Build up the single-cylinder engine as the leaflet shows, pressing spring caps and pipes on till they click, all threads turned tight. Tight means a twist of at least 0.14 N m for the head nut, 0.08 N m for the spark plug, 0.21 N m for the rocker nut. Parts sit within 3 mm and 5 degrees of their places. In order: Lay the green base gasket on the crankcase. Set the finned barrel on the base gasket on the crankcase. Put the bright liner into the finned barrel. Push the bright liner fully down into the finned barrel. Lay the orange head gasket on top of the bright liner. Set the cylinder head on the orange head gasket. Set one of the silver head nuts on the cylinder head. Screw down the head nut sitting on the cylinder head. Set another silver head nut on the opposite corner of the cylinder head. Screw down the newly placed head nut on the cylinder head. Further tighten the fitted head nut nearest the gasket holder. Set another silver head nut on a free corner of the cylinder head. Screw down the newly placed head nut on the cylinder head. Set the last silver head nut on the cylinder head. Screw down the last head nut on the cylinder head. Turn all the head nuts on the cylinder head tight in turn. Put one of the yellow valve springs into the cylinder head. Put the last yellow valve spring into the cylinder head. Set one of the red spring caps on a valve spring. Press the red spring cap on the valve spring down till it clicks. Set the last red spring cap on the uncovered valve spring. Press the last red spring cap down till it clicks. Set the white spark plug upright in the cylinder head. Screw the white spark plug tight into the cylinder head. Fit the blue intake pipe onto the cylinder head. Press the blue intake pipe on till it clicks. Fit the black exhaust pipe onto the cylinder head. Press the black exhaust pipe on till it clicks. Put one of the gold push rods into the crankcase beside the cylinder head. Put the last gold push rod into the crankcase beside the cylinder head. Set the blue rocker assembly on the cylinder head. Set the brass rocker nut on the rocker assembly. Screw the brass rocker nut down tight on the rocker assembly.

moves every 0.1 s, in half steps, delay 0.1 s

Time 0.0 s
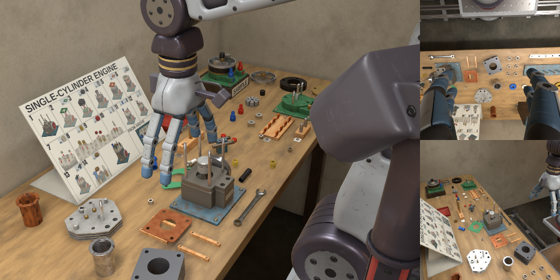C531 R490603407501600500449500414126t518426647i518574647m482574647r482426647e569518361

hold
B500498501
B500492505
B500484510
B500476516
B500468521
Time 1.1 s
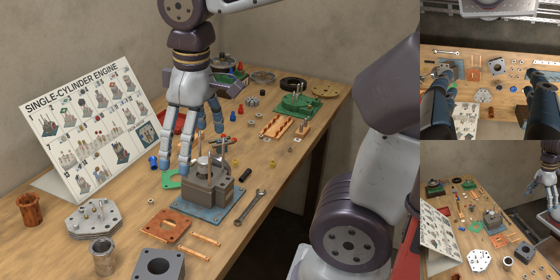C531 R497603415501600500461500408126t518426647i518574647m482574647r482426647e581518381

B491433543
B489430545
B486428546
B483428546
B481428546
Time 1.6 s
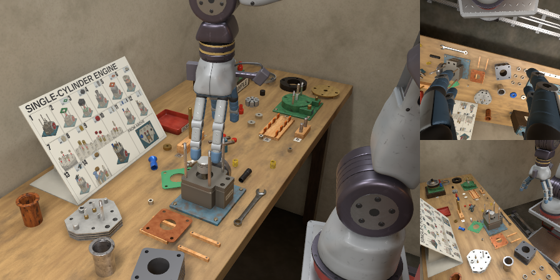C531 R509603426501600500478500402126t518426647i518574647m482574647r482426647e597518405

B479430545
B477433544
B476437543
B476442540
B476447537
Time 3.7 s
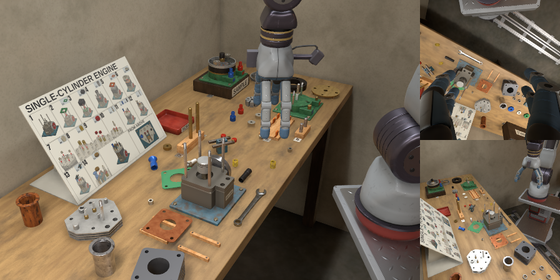C531 R529606448501600500496500400117t518434647i518566647m482566647r482434647e617516443

R424524586502528501500t500497500i500500499m500500499r500500499
R421526586502530501500t500498499i500498499m500498499r500502499
R421526586502530501500t500497498
R420526588502528501500t500507501i500490501m500490501r500509501
R421524586502528501500t500530501i500457498m500457498r500543498
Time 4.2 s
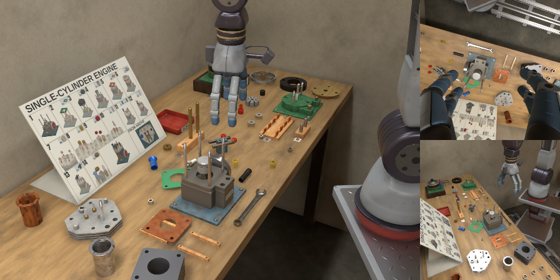C531 R509612470501600499471500404110t518436647i518562647m482562647r482438647e592517449

R423526583501528503500t500501499i500501499m500501499r500499499
R429524578501526503500r500489498
R446518560502520501500t500484498
R464512538502512501500
R483504517502506501500
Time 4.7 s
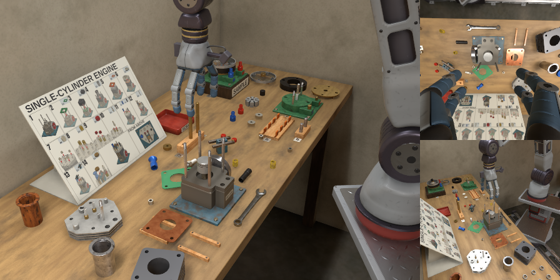C531 R492618489501600499451500413105t518439647i518560647m482560647r482440647e573523457

hold
Ri500501500m500501500
R500500500
hold
hold
hold
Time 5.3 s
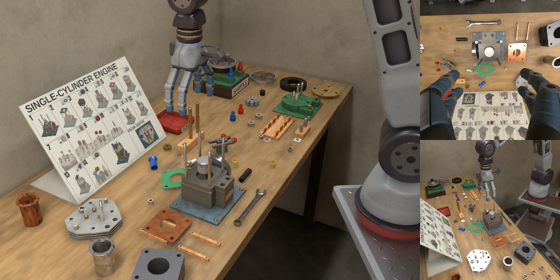C531 R490618491500600500449500414108t518438647i518562646m482562646r482438647e573523458

R499490502502498501500t500504500i500496500m500496500r500503500
R495484507502496501500t500508500i500492500m500492500r500507500
R489504516501488503500t500511500i500489500m500489500r500510500
R481540528502478504500t500510500i500488500m500488500r500512500
R472574541503470507500i500488500m500488500r500512500
R466596549503462509500t500504500i500488500m500488500r500512500
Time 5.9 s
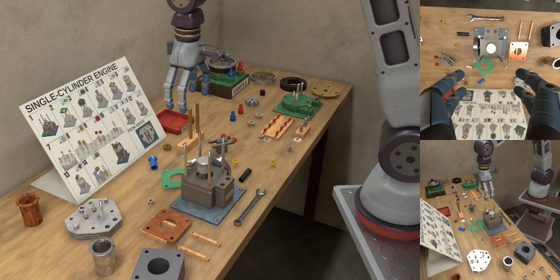C531 R487622495498600501460500408085t518450647i518550646m482550646r482449647e568525461

R461606556503460509500t500504500i500488500m500488500r500512500
R461606556503458509500t500506500i500488500m500488500r500512500
R462610554502460511500t500508500i500495500m500495500r500505500
R466610552502462511500t500509500i500495500m500495500r500505500
R469614544502468508500t500509500r500503500
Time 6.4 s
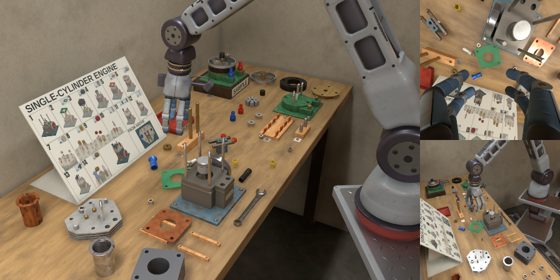C531 R478650509489599500495499400062t518458647i518536646m482536646r482464647e553536473

R476618535502474508500t500505500
R483620525501482506500t500505500
R490614518501490503500t500509498i500485497m500485497r500515497
R494590508501496503500t500501500i500499500m500499500r500501500
R499560502501498503500t500499500
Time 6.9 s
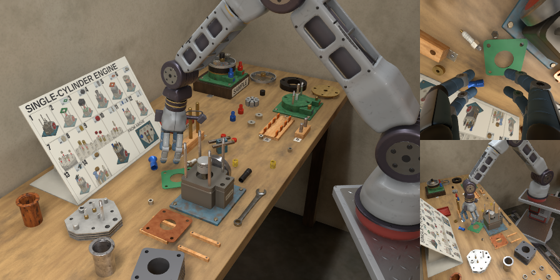C531 R473680516485599497513499401042t518469646i518528645m482528645r482472646e539552484

R500528500t500497501r500493501
R500510500
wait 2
Ri500501500m500501500
Rt500494502i500507502m500507502r500494502
Rt500481504i500520504m500520504r500481504
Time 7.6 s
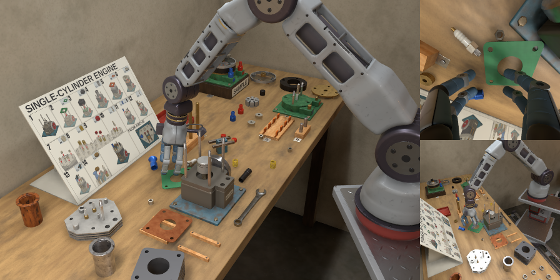C531 R473685516484599498513500401052t518466647i518534647m482534647r482466647e538554485

Rt500468502i500533502m500533502r500468502
Rt500470499i500534498m500534498r500466498
Rt500477496i500524496m500524496r500475496
Rt500488497r500487497
Ri500505499m500505499
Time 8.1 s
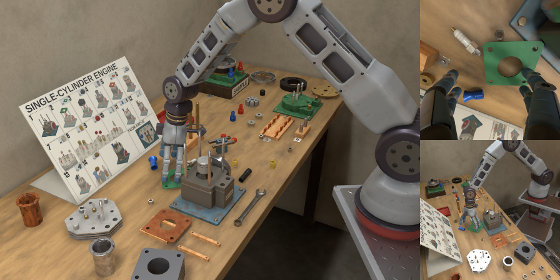C531 R473685516484599498513500401125t518430647i518571647m482571647r482429647e538554485

hold
hold
Rt500506500i500498500m500498500r500502500
Rt500510500i500494500m500494500r500505500
Rt500512500i500491500m500491500r500508500
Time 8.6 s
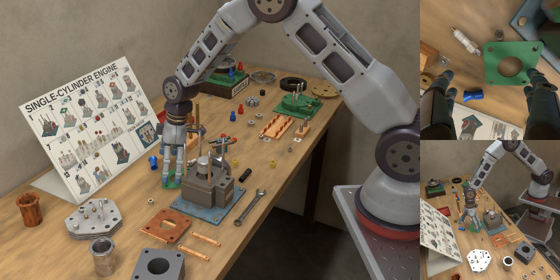C531 R473685516484599498513500401121t518434647i518570647m482570647r482430647e538554485

Rt500510500i500490500m500490500r500510500
Rt500507500i500489500m500489500r500511500
Rt500505500i500489500m500489500r500511500
Rt500504500i500489500m500489500r500511500
Rt500504500i500489500m500489500r500511500
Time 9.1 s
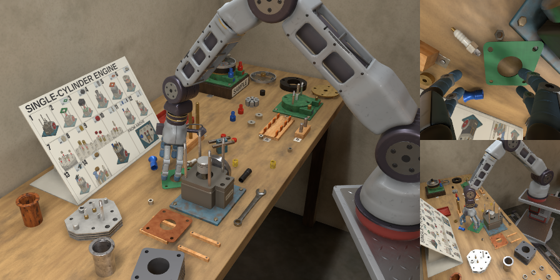C531 R473685516484599498513500401096t518444647i518555647m482555647r482444647e538554485

Rt500505500i500489500m500489500r500511500
Rt500506499i500489496m500489496r500511496
Rt500508500i500489492m500489492r500511492
Rt500508500i500489488m500489488r500511488
Rt500509496i500490487m500490487r500510487
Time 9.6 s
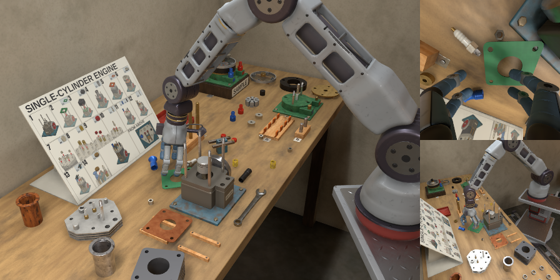C531 R473685516484599498513500401065t518454647i518536638m482536638r482464638e538554485

Rt500509493i500490491m500490491r500510491
Rt500508489i500496495m500496495r500504495
Rt500509487i500497498m500497498r500503498
Rt500509490i500497499m500497499r500504499
Rt500509495i500497500m500497500
